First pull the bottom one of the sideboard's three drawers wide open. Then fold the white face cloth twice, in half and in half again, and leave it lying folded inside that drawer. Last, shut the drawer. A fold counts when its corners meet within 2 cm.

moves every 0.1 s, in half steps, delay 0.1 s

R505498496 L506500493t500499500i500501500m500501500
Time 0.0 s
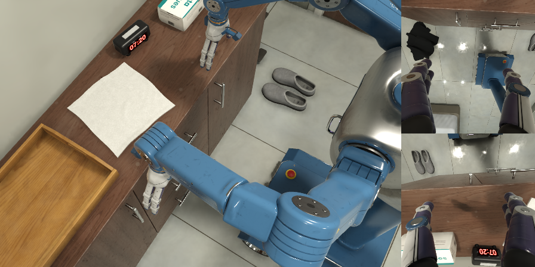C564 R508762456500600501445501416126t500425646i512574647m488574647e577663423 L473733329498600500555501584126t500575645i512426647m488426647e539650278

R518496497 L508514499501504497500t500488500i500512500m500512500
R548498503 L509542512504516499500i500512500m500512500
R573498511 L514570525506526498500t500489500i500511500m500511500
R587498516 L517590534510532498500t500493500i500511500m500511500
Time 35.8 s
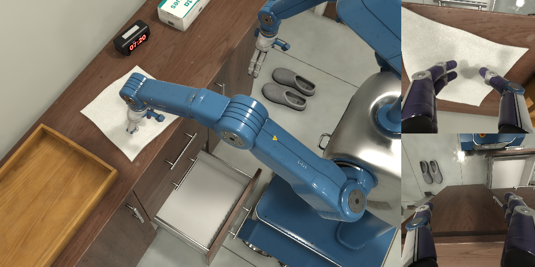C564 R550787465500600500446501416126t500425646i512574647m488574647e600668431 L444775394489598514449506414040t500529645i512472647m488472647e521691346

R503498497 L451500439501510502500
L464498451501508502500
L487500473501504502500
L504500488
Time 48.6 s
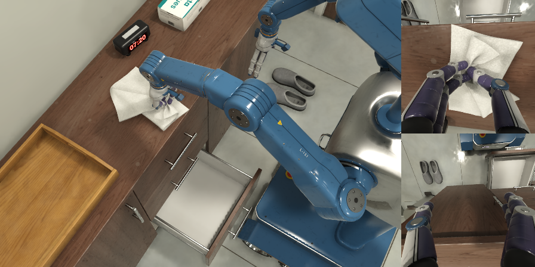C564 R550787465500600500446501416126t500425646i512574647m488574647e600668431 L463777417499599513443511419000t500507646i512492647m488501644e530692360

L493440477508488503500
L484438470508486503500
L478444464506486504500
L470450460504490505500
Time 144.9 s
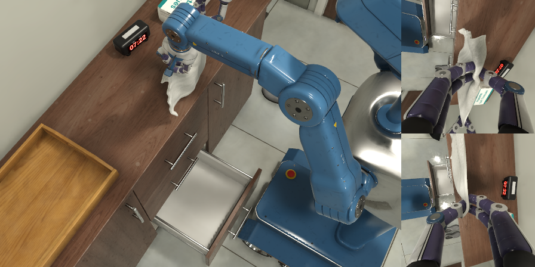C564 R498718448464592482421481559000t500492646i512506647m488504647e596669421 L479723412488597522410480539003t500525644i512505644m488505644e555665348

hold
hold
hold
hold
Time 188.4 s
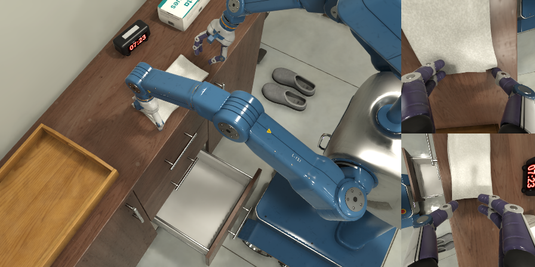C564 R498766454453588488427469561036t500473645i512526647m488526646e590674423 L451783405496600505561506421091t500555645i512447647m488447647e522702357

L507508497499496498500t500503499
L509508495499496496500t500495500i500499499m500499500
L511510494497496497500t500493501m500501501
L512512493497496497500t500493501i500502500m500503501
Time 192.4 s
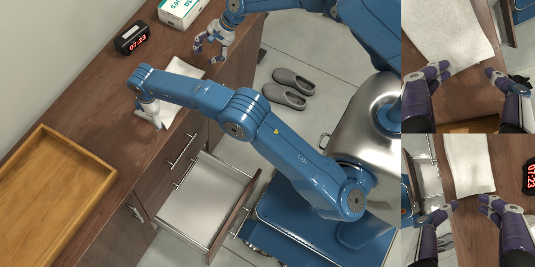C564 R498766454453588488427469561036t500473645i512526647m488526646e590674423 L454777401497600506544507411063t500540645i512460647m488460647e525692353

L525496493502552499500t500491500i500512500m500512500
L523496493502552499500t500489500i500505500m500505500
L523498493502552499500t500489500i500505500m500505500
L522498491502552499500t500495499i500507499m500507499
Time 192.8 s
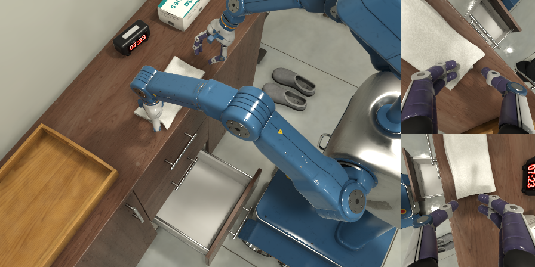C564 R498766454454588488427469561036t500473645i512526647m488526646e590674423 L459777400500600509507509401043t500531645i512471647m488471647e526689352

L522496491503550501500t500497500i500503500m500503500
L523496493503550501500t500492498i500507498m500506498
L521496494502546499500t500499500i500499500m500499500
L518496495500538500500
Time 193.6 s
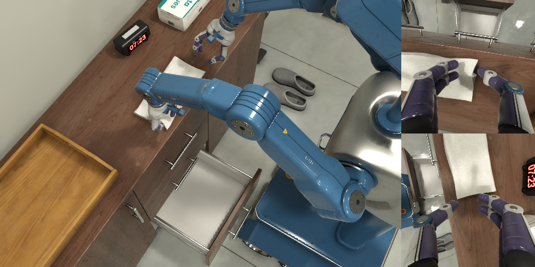C564 R498766454453588488427469561036t500473645i512526647m488526646e590674423 L465776399505599509453510412035t500527645i512475646m488475646e529685350

hold
L504510500
L503520503
L503522503
L504518499
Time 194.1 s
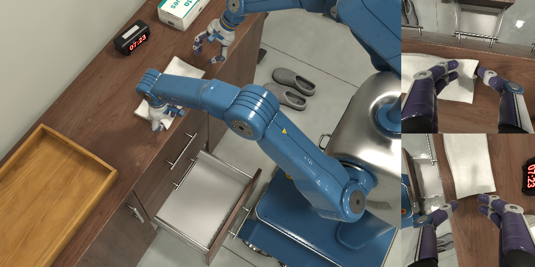C564 R498766454453588488427469561036t500473645i512526647m488526646e590674422 L465779399505599509453510412035t500527645i512475646m488474646e528686351

L505510496
hold
hold
L504498499
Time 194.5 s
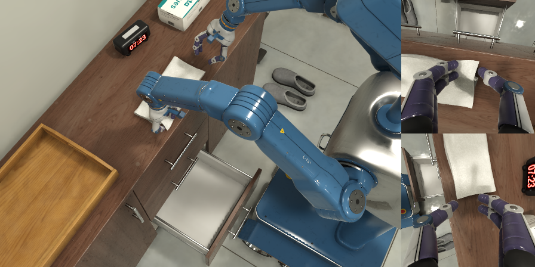C564 R498766454453588488427469561036t500473645i512526647m488526646e590674422 L465781399505599509453510412035t500527645i512475646m488474646e527687352

L504502499
L504508499
L506510498
L505510496
L505498496
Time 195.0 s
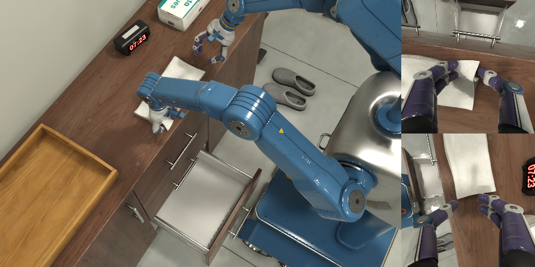C564 R498766454453588488427469561036t500473645i512526647m488526646e590674422 L465783399505599509453510412035t500527645i512475646m488475646e527688352

R503500497
R503500497
hold
L504498499m500499500
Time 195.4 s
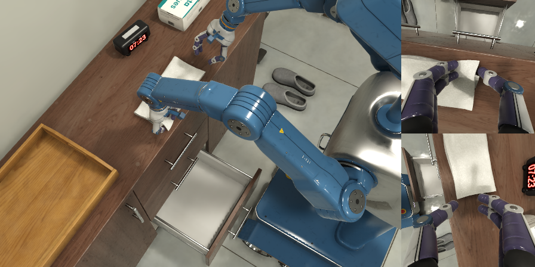C564 R498766454453588488427469561036t500473645i512526647m488526646e590674423 L465783399505599509453510412035t500527645i512475646m488474646e527688352

hold
Lt500499500i500501500m500500501
L504500499t500495500i500505500m500504500
L504500500
L505502502502500499500t500496500i500505500m500505500
L505502502t500496500i500505500m500505500
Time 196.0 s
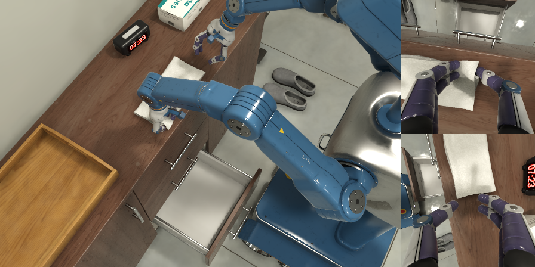C564 R498766454453588488427469561036t500473645i512526647m488526646e590674423 L465783400505599510453511412028t500523645i512478647m488477646e527688352

L505502502t500496500i500505500m500505500
L507502502t500496500i500505500m500505500
L507502502502500499500t500496500i500505500m500505500
L507502502t500496500i500505500m500505500
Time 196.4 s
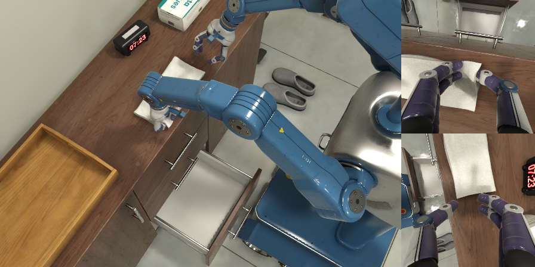C564 R498766454453588488427469561036t500473645i512526647m488526646e590674423 L465783401505599510453512412019t500518645i512483647m488482646e527688353

L507502502502500499500t500496500i500505500m500505500
L507502502501500497500t500496500i500505500m500505500
L507502502501500497500t500496500i500505500m500504500
L507504502t500496500i500505500m500504500
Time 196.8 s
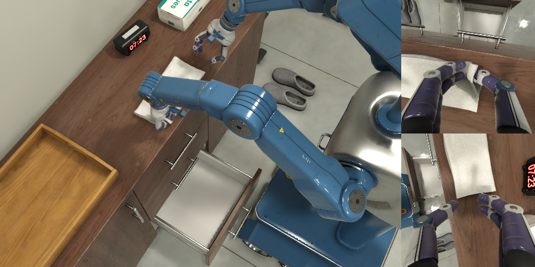C564 R498766454453588488427469561036t500473645i512526647m488526646e590674423 L466783402506599512454514412009t500514645i512488647m488487646e527689353

L507502502t500496500i500505500m500504500
L508502503498500501500t500496501i500506500m500504501
L508504503496500501500t500495500i500506499m500504500
Lt500494500i500506500m500504501
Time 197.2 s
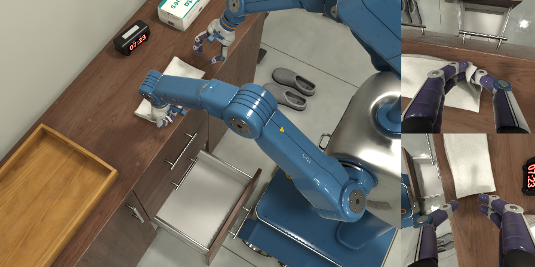C564 R498766454453588488427469561036t500473645i512526647m488526646e590674423 L466783403506599512454513412001t500510646i512493647m488492646e527689353

Lt500498499i500506499m500505500
L506504498m500505500
Lt500495498i500504498m500502499
Lt500487495i500507496m500506497
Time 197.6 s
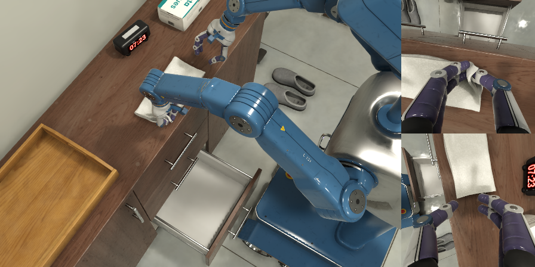C564 R498766454453588488427469561036t500473645i512526647m488526646e590674423 L467783403506599511454512412000t500512647i512496648m488494647e528689354

Lt500482492i500512494m500510495
Lt500479490i500515493m500513494
hold
hold
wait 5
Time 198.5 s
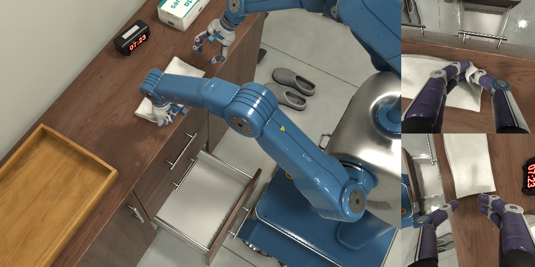C564 R498766454453588488427469561036t500473645i512526647m488526646e590674423 L467783403506599511454512412000t500509646i512495647m488494646e528689354

hold
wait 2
L503492501494498502500
L500476504489496504500
L496460512489490506500
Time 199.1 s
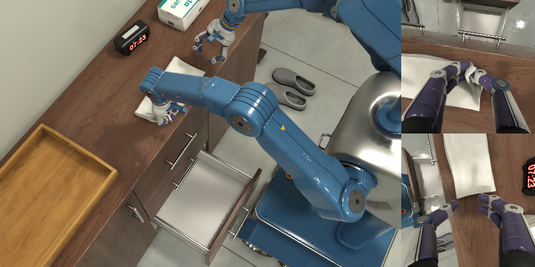C564 R498766454453588488427469561036t500473645i512526647m488526646e590674423 L466782404505600508455510411000t500509646i512495647m488494646e528689355

L493452515492484507500
L489452517500476506500
L486458518507472508500
L486466518510470509500
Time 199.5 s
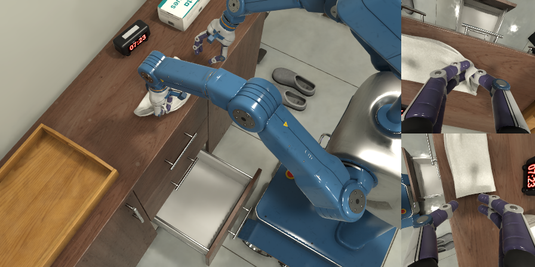C564 R498766454453588488427469561036t500473645i512526647m488526646e590674423 L463772408499600506468505405000t500509646i512496647m488494646e530689357

L484468521510470509500
L485472523510470509500
L486476525510470509500
L486480525512472508500
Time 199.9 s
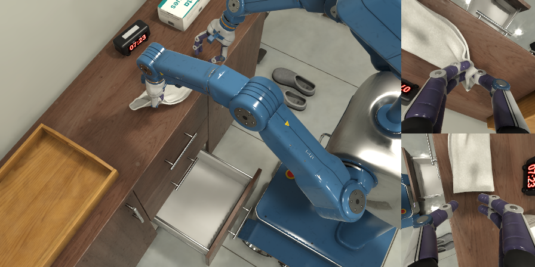C564 R498766454453588488427469561036t500473645i512526647m488526646e590674423 L458766413490599511489510401000t500509646i512496647m488494646e531688358

L487484527514472510500
L487488527516472509500
L487488528516472509500
L487494528515474507500
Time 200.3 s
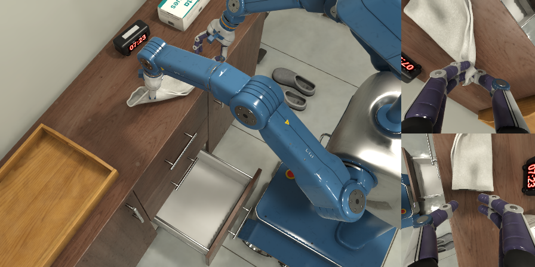C564 R498766454453588488427469561036t500473645i512526647m488526646e590674423 L454763420481597518510520403000t500509646i512496647m488494647e532689359

L486500531517474506500
L486506531519474506500
L484510532522474507500
L484516532520476507500
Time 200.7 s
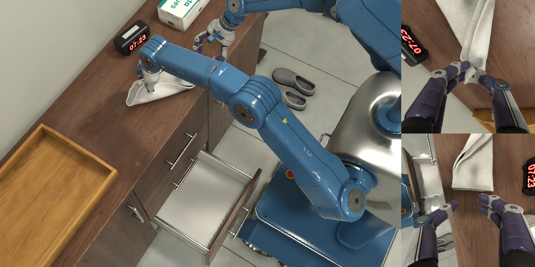C564 R498766454454588488427469561036t500473645i512526647m488526646e590674423 L449763428473593526528533410000t500509646i512496647m488494647e531692361

L485522529517480504500
L490520523514484503500
L495516515512488504500
L500508506508492503500
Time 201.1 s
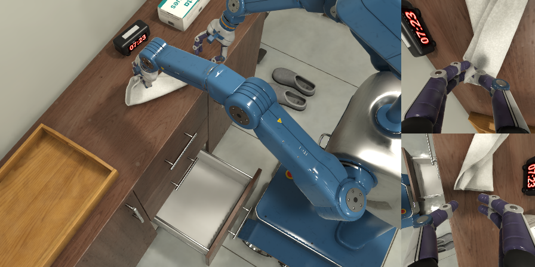C564 R498766454454588488427469561036t500473645i512526647m488526646e590674423 L444768435466589531539544419000t500509646i512496647m488494647e529697364

hold
hold
hold
hold
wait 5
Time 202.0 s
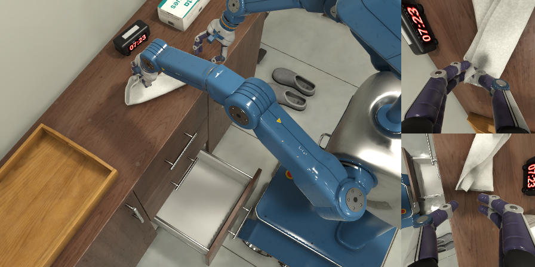C564 R498766454454588488427469561036t500473645i512526647m488526646e590674423 L443768436464588532541546421000t500509646i512496647m488494647e529698364

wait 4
Lm500495499
hold
Lm500495499
Lm500495499
Lm500494500
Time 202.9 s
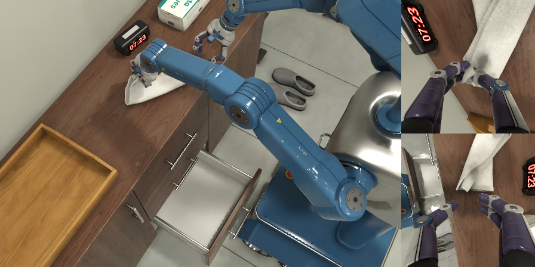C564 R498766454453588488427469561036t500473645i512526647m488526646e590674423 L443768436464588532541546421000t500507646i512495647m488488646e529698364

Lm500493500
Lm500492501
Lm500492501
hold
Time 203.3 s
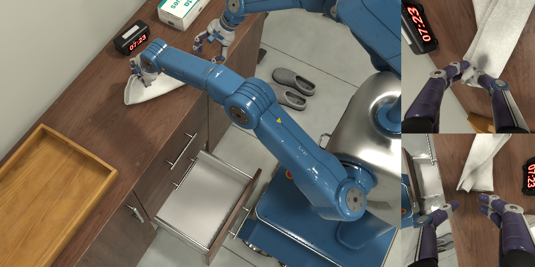C564 R498766454453588488427469561036t500473645i512526647m488526646e590674423 L443768436464588532541546421002t500507646i512495647m488481646e529698364

Lm500497500
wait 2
L511500494t500498498i500500499
Lt500499498i500502498
hold
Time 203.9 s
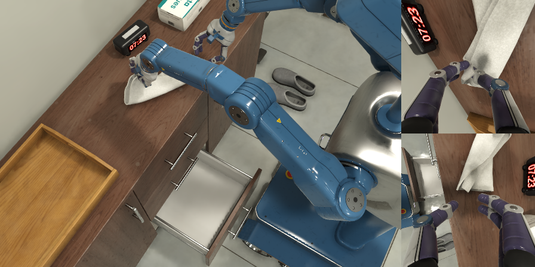C564 R498766454453588488427469561036t500473645i512526647m488526646e590674423 L443768435464588532541546421005t500507646i512494648m488476647e529698364

L509498496i500505497
Li500505497
hold
Li500506497
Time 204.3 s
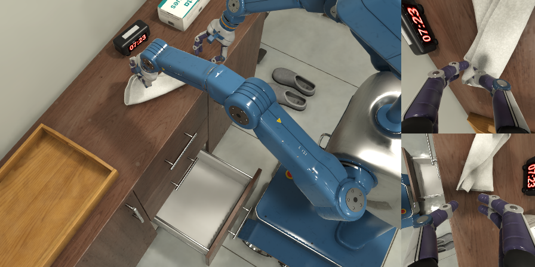C564 R498766454453588488427469561036t500473645i512526647m488526646e590674423 L443768436464588532541546421006t500508645i512494646m488476647e529699365

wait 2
L512488491498504501500
L514476486496508501500
L517464483495514504500
L520454480493518505500
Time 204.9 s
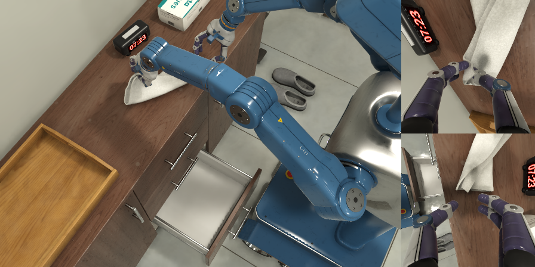C564 R498766454454588488427469561036t500473645i512526647m488526646e590674423 L444765435465588532537544418006t500508645i512494646m488475647e530697364

L525448476491522504500
L528442472489524504500
L530446472487526505500
L530450472484528504500
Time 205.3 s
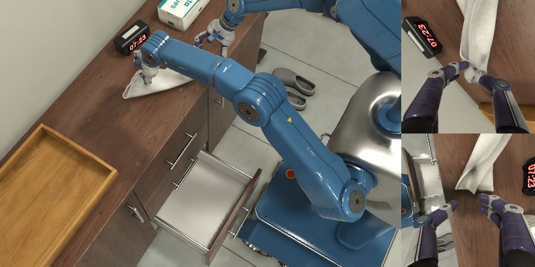C564 R498766454454588488427469561036t500473645i512526647m488526646e590674423 L448754430467589531521539411006t500508645i512494646m488475647e534688361

L532454471484528504500
L530458472484528504500
L530460472484528502500
L531460473485528501500
